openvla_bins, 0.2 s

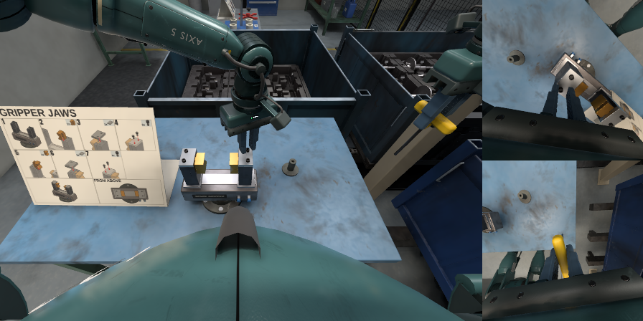R 354 -75 367, 0 63 77, 98 -14 11, 16. L 16 -35 480, 0 63 77, -90 34 -28, 16. Base. Head -1 51. Camera 567, 0 -63 -77

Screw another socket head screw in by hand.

128 128 128 128 128 128 0 128 127 130 128 73 60 38 128 128 128 128 128
